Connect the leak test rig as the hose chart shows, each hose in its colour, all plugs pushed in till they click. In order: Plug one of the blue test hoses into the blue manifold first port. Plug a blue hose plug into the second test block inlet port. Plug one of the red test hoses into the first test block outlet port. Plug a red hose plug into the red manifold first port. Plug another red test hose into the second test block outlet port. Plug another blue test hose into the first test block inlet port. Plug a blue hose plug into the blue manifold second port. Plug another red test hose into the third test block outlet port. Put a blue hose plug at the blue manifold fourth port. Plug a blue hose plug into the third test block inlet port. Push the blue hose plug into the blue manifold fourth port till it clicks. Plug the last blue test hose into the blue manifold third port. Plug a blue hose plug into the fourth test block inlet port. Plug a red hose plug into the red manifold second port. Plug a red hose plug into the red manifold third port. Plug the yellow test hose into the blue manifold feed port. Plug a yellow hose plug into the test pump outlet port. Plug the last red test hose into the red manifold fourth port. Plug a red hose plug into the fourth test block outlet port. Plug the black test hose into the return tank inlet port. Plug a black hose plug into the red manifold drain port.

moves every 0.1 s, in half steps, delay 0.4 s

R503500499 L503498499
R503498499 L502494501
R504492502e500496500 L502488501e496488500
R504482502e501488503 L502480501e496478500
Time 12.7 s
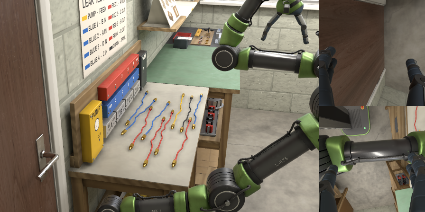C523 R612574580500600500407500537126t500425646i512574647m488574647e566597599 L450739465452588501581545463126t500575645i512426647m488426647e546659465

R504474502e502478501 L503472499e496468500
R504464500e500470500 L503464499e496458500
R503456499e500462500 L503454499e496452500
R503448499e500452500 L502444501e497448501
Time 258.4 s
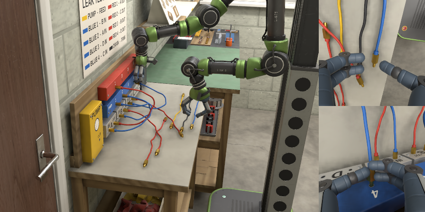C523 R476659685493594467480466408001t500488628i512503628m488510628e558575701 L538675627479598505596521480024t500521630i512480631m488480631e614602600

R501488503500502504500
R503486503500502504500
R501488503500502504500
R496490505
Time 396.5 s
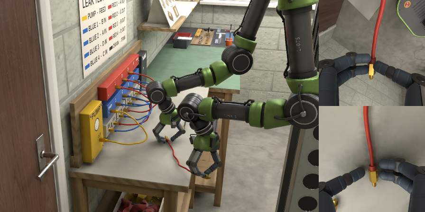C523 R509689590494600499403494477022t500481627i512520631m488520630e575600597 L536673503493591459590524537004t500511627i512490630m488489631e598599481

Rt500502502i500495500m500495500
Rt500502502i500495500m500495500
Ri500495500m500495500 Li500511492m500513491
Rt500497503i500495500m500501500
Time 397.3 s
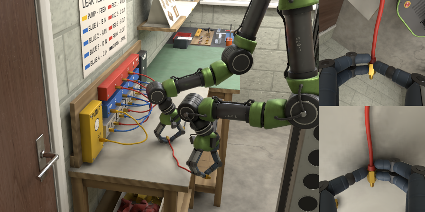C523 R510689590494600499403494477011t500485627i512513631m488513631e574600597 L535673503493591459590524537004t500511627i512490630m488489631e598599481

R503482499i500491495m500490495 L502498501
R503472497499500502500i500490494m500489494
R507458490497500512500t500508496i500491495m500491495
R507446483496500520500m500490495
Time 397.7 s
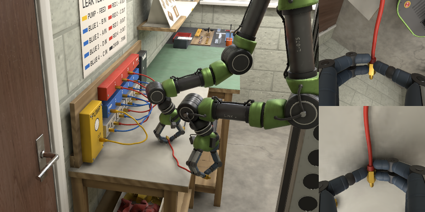C523 R509689590494600499403494477009t500485627i512511630m488512630e574600597 L535673503493591459590524537004t500511627i512490630m488489631e598599481

R508456486496500518500
R505474493
Rt500509495i500490494
Lt500493498i500512492
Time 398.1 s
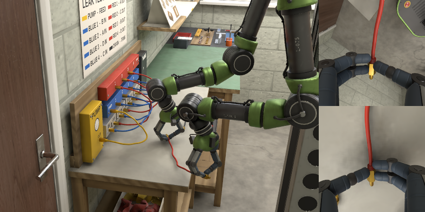C523 R509685589492600498403492477005t500488625i512509630m488510630e578601598 L535673503493591459590524537004t500511627i512490630m488489631e598599481

hold
hold
R504494500500498504500 L497496501498506504500
R509488500499496508500 L489490504499510506500
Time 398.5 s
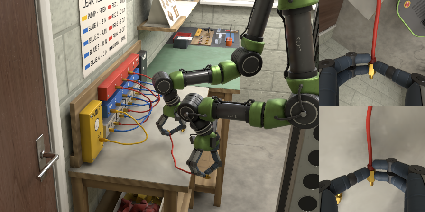C523 R510679587484599497404484478004t500488626i512509630m488510630e584602598 L535673503493591459590524537004t500511627i512490630m488489631e598599481

R513478501497494512500 L480484506498520510500
R516468503498492514500 L468480508499530513500
R520458504497492516500 L457474508500540515500
R523452503496490518500 L450470509503548514500t500491496i500511492
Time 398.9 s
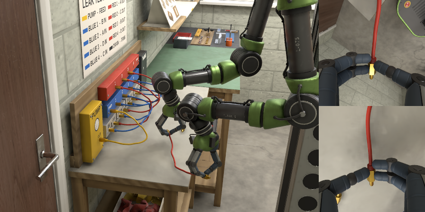C523 R509679587484599497404483477004t500488626i512509630m488510630e585602599 L535673503492591459590524536005t500512628i512490630m488489631e598599480

R523446501496488518500 L445466506505554513500
R524444500496488518500 L445468506511558509500
R520452500498488514500 L451472503516562503500
R518462499497490512500 L460476502519564495500
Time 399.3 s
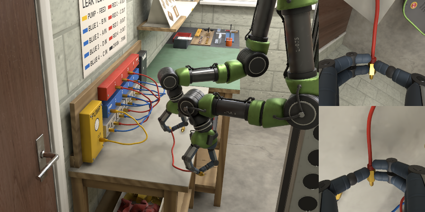C523 R512674588476597495407476474004t500488626i512509630m488510630e592603600 L529670504480590460593531522005t500512629i512490630m488489631e598599479

R513470499499492508500 L467480501521566492500
R513472499499494508500 L468480503522568490500
R513468499499494508500 L457478503519572491500
R516466498498492510500 L448474504514572493500
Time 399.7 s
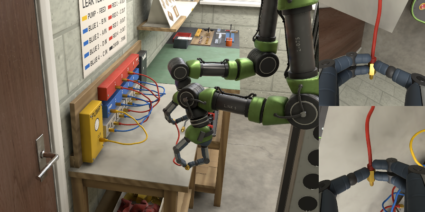C523 R515665588467594490412466468004t500488626i512509630m488510630e603603601 L519664505464590476593536492005t500511628i512490630m488489631e599599480

R513470499 L445470502511568496500
R511478500499494506500 L451470503508560497500
R506488501 L462476503505548498500
L474484504503532497500
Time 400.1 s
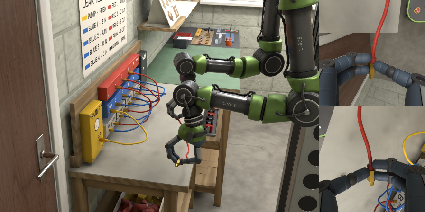C523 R517660588463592488415461465004t500488626i512509630m488510630e608602602 L513661506464593503585534460005t500511628i512490630m488489631e599599485

L488492502501518498500
hold
hold
hold
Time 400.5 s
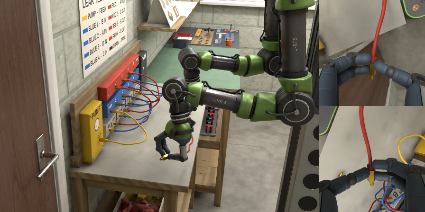C523 R519656588460590486418457462004t500488626i512509630m488510630e612602603 L504656507471593520566535434005t500512629i512491630m488489631e593601489

hold
L502500501
B500499500
B500493500
Lt500491495i500510494 B500484500
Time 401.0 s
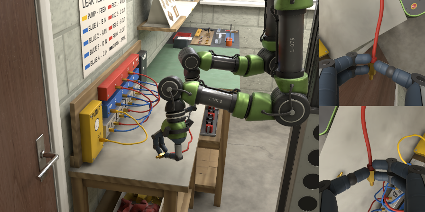C523 R519656588459590486418457462004t500488626i512509630m488510630e612602603 L502655507474594523561535429005t500512629i512491630m488489631e591601490

B500475501
B500468501
B500460501
B500454501
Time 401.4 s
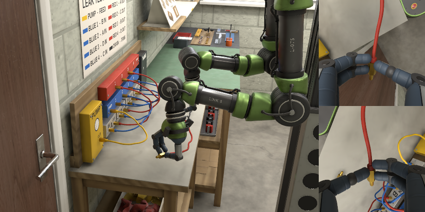C523 R519656589460590486418457461004t500488626i512509630m488510630e612602604 L502656508474594523561535429005t500512629i512491630m488489631e591601491

B500448501
B500443501
B500439502
B500436502
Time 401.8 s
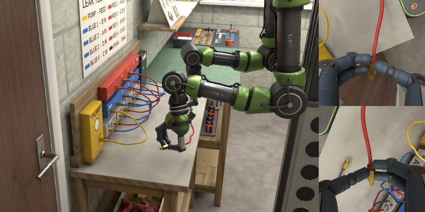C523 R522656604459590486418457461004t500488626i512509630m488510630e615602617 L506655524473594523561535429005t500512628i512491630m488489631e594601503

B500433501
B500432501
B500433502
B500434502
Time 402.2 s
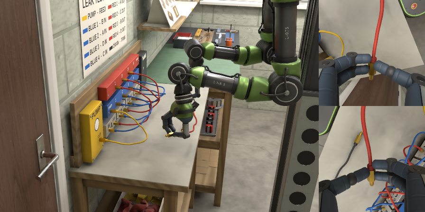C523 R527656628460590486418457461004t500488626i512509630m488510630e620602641 L512655547473594523562535429005t500512628i512491630m488489631e599601527

B500436501
B501439501
B501444501
B500449501
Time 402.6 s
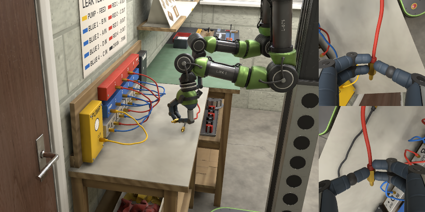C523 R534656656460590485419457461004t500488626i512509630m488510630e626602669 L518655576473594522562535429005t500512628i512491630m488489631e606601555

R502498496 B499455501
Li500509495 B500462501
B500469501
B500477501
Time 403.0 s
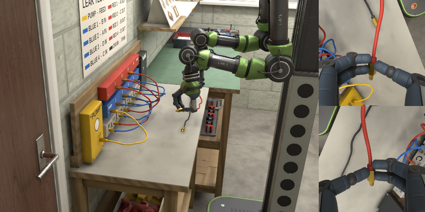C523 R539656681460590485419457460004t500488626i512509630m488510630e631602695 L524655601473594522562535430005t500512628i512491630m488489631e611601581

B500486500
B500494500
hold
hold
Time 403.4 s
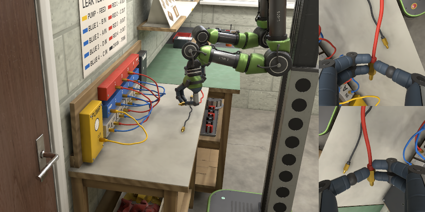C523 R542656697460590485419457460004t500488626i512509630m488510630e634602712 L527655616473594522562535430005t500512628i512491630m488489631e615601598

hold
hold
hold
R494498504500496500500 L498496514500506500500
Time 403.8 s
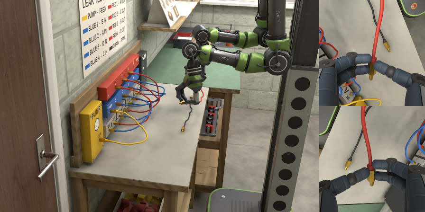C523 R542656698460590485419457460004t500488626i512509630m488510630e635602716 L527655618473594522562535430005t500512628i512491630m488489631e616601602

R481496505500490500500 L491492526502512501500
R456492507502480501500 L480484550506526502500
R434486511502472501500 L468476573507538503500
R411478518502462501500 L457472593509548504500
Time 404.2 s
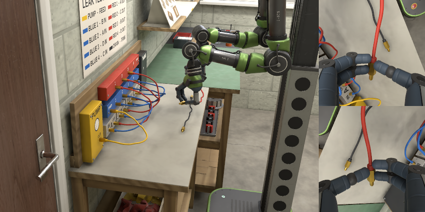C523 R542656698460590485419457460004t500488626i512509630m488510630e635602715 L527655618473594522562535430005t500512628i512491630m488489631e616601602

R398474523503458499500 L449470607510554502500
R393478525503456497500 L449466613511558500500
R394484524505456493500 L451464616511560500500
R395498522506454496500 L459462615512560498500
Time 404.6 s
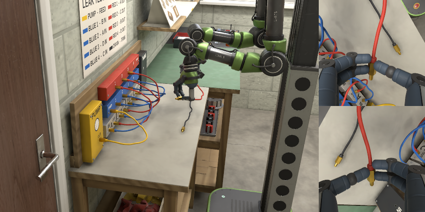C523 R534654700462590481425457450004t500488626i512509630m488510630e629603714 L524653627476593529550537422005t500512628i512491630m488489631e612602602

R398514519506454496500 L462460612512558498500
R407546518505452498500 L462462603512552498500
R413576519504448500500 L461466594512548498500
R425602517506446501500 L466474579509540500500
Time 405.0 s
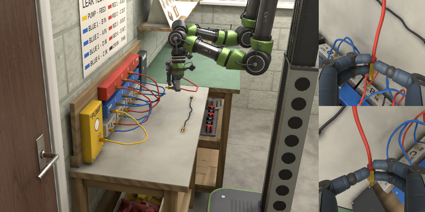C523 R516651703470592473440460431004t500488626i512509630m488510630e610602712 L514647647488591541520542412005t500512628i512491630m488489631e598603606

R432610516506448501500 L472478564507532499500
R443594515506458502500 L481484544504522500500
R455570513504468502500 L491488526503514499500
R468540508 L499494513t500490494i500508496m500513490
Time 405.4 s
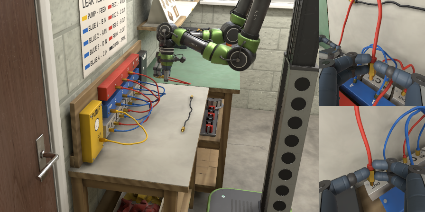C523 R499660706481593468462463415004t500488626i512509630m488510630e592598712 L508641665503588548493548412005t500512628i512491630m488489631e584601613

R477520503501492503500 L504496506
R487506501
hold
hold
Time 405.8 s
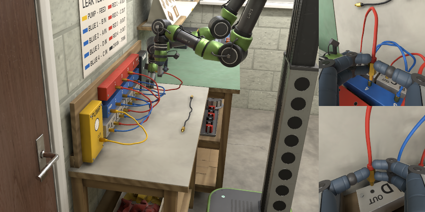C523 R489676709490594466484465408004t500488626i512509630m488510630e576591712 L504639672510587549482550415005t500511628i512491630m488489631e576599618

hold
R495498502502502501500
R488496503
R481496503502504501500
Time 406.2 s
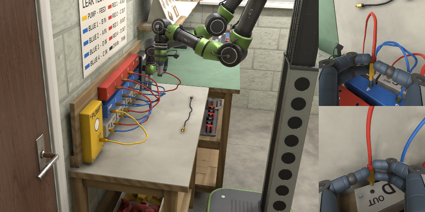C523 R486678709489594466487465407004t500488626i512509630m488510630e571588712 L504639673510587549482550415005t500511628i512491630m488489631e576599619

R480496502
R480496502
R483496504
R485498504501502503500
R487498505502502505500
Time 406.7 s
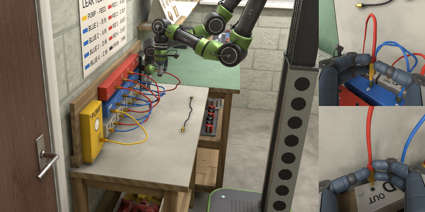C523 R484677710489594467485466407004t500488626i512509630m488510630e569586712 L504639673510587549482550415005t500511628i512491630m488489631e576599619

R489498504
hold
hold
hold
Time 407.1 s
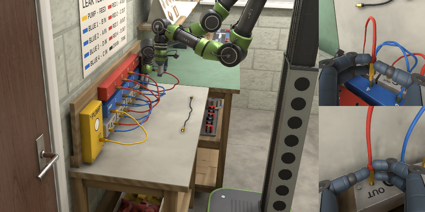C523 R481677710488594468485466407004t500488626i512509630m488510630e564583712 L504639673510587549482550415005t500511628i512491630m488489631e576599619

R497496503501504507500
R498492504502506512500
R500490504502506516500
R498488504502506516500m500489493
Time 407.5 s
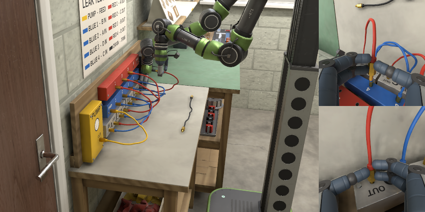C523 R480678711486594468485466407004t500488626i512509630m488510630e563582712 L505639673510587549482550415005t500511628i512491630m488489631e576599619

R494490504503504514500
R489490504
R484492506
R482492507
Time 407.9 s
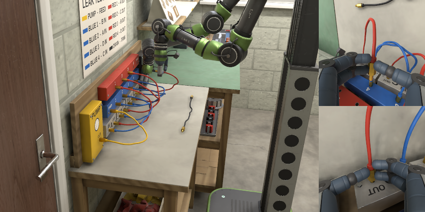C523 R480677711481593469484466407004t500488626i512509630m488511631e568586712 L504639673510587549482550415005t500511628i512491630m488489631e575599619

R477492507t500510495i500491495m500488491
R475492507
R478492506
hold
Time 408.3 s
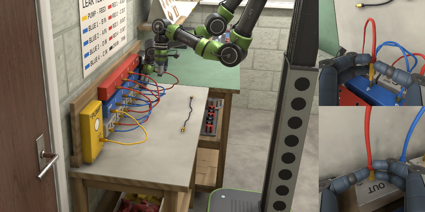C523 R479677711476593470485466407005t500488626i512509630m488511632e571588712 L505639673510587549482550415005t500511628i512491630m488489631e576599619

hold
hold
R488492503501502507500
R489490504500504509500
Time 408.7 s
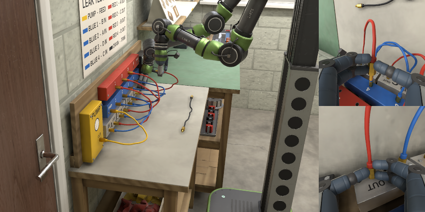C523 R477677711476593471484466407005t500488626i512509630m488511632e567585712 L505639673510587549482550415005t500511628i512491630m488489631e575599619

hold
R489490504499502506500
Ri500491496m500487490
hold
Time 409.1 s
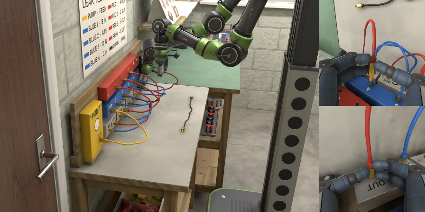C523 R477677711475592471484467407005t500488626i512509630m488511632e568586712 L505639673510587549482550415005t500511628i512491630m488489631e575599619

hold
R494490504
R501490503t500507496i500493497m500490493
Rt500502499i500498499m500496498
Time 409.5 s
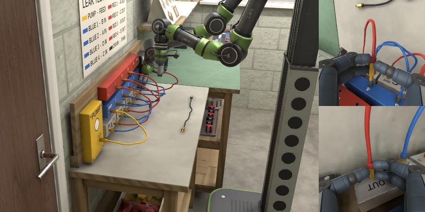C523 R477677711473592471484466407005t500488626i512509630m488511632e570587712 L504639673510587549482550415005t500511628i512491630m488489631e575599619

R501490503t500499500i500501500m500501500
Rt500498500i500502500m500503501
Rt500497500i500503500m500505501
Rt500495500i500504500m500506500
Rt500494501i500510500m500508499
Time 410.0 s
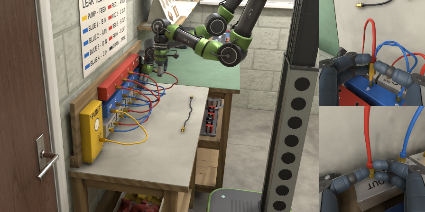C523 R478676712472592471484466407005t500488627i512509630m488511631e571588712 L504639673510587549482550415005t500511628i512491630m488489631e575599619

Rt500495502i500511500m500506499
Ri500510500
Ri500503500m500502499
Rt500499501i500499501
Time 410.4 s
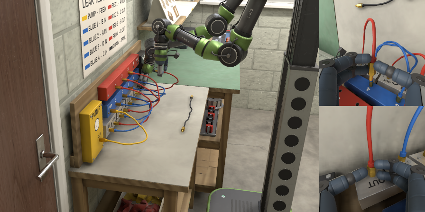C523 R477676712472591471484466407013t500484627i512513630m488516632e572588712 L504639673510587549482550415005t500511628i512491630m488489631e576599619

R507492499
R514484502i500498500
R525474509500504500500 L495498502497502501500
R535468515501508498500 L488498508494502499500
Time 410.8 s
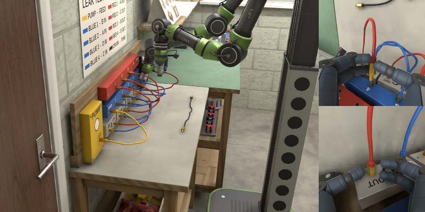C523 R477676712472591471484466407024t500480629i512522630m488520631e572588712 L504639673510587549482550415005t500511628i512491630m488489631e576599619

R547468527502518496500m500499500 L472496520487504499500
R556474537502530494500 L458494532484504497500
R564484549501542492500 L443496541477504497500
R568496554501552492500 L434496546473504497500
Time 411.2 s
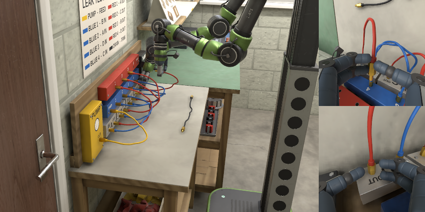C523 R480673713471591472483466407024t500480629i512520631m488521630e575590712 L504639673511587548481549415005t500511628i512491630m488489631e575599619

R578502547500556489500 L432494547473504497500
R585506535500558489500 L432492545475504498500
R590506518498558488500 L440490537481502498500
R591508501498558488500 L449492526487502499500
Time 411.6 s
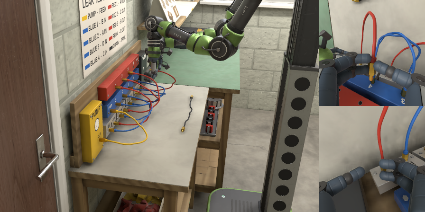C523 R489669720470593478465468412023t500480629i512520631m488520630e584595714 L496639678514591539480541411005t500511628i512491630m488489631e566594625

R593508486497560488500 L463494514493500501500
R594508474496562489500 L473496506
R596510465494562489500
R594512460493562491500
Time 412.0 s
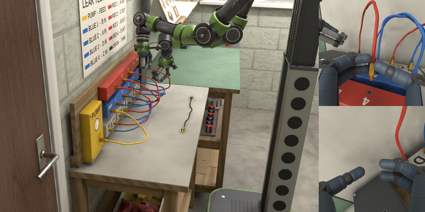C523 R503670726469594488435470430023t500480629i512520631m488520630e593598715 L484638685516595525479528406005t500511628i512491630m488489631e552583638

R588514458493562491500 L501498498500500500500
R585514454491562492500
R584514454489560495500
R581512455490558498500
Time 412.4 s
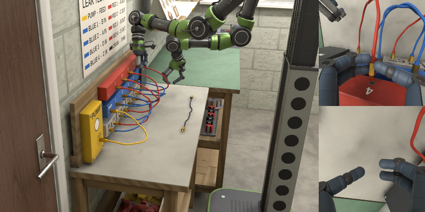C523 R519672722473596497413474459023t500480629i512520631m488520630e604601714 L480638687516596523479526406005t500511628i512491630m488489631e546577642

R572510459491552496500 Li500507497m500514489
R560508467492544494500
R545506476493532495500
R531502485495520496500
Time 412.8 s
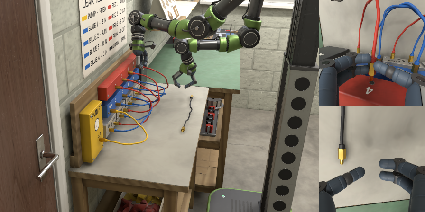C523 R534675714476597501403476495023t500480629i512520631m488520630e614603713 L479638687516596523479526406005t500511628i512491630m488489631e546577642

R515500491496510498500
hold
R503500497
hold
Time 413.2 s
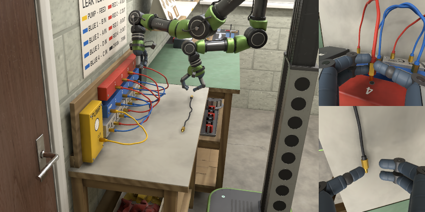C523 R544676709479598503404479520023t500480629i512520631m488520630e623603713 L480637687516596523479526406005t500511628i512491630m488489631e546577642

hold
hold
hold
R503498499
hold
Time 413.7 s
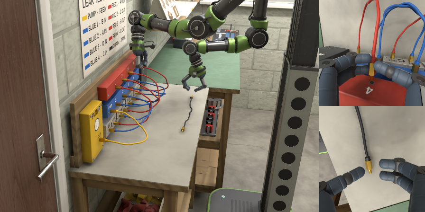C523 R545677708480598503405480523023t500480629i512520631m488520630e625603713 L479638687516596523479526406005t500511628i512491630m488489631e546577642

hold
L501500498
L497502497
L491502496
L487500499501498503500
L486502503503496512500
L488502503505494524500
L493502501506494522500
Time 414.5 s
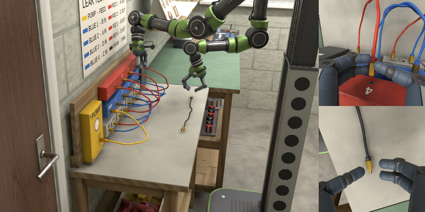C523 R545676708480598502405480523023t500480629i512520631m488520630e625603713 L479638687516596523479526406005t500511628i512491630m488489631e546576642

hold
hold
hold
hold
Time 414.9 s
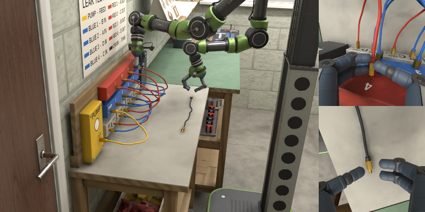C523 R545676708480598502405480523023t500480629i512520631m488520630e625603713 L476639687508597525479526406005t500511628i512490630m488489631e546577641

L498494499499500502500
L498492499
L499492497501498503500
L499490497501498503500
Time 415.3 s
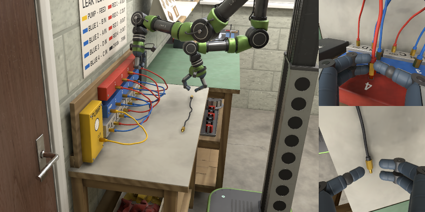C523 R545676708480598502405480523023t500480629i512520631m488520630e625603713 L476639687504597526479526406005t500511628i512490630m488489631e549580640

L494492498
L487492499501500503500
L482492501
L482494501
